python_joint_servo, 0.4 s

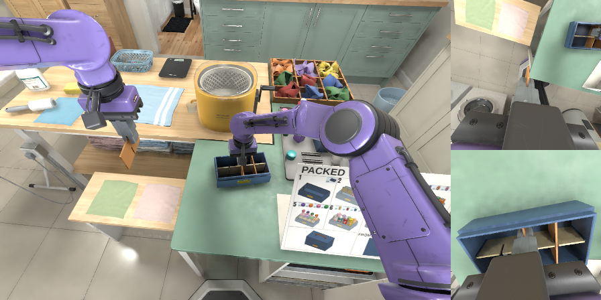R joints 104 -2 32 65 -26 -58 49, 575 -60 46, 0 0 -100, 12 -99 0, 2. L joints 166 29 23 112 -11 -82 56, 442 221 350, 0 0 -100, 0 -100 0, 2. Torso joints 794. Base. Head 0 52. Camera 125 0 703, 62 0 -79, 0 -100 0
right.servo_j([1.814, -0.040, 0.553, 1.128, -0.448, -1.013, 0.849])
right.gripper.move(0.002)
left.servo_j([2.889, 0.510, 0.404, 1.947, -0.192, -1.437, 0.969])
left.gripper.move(0.002)
torso.move(0.794)
base.move(0.000, 0.000, 0.000)
head.move(0.000, 0.907)

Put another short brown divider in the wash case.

right.servo_j([1.810, -0.043, 0.550, 1.125, -0.449, -1.009, 0.848])
right.gripper.move(0.000)
left.gripper.move(0.000)
head.move(0.002, 0.908)
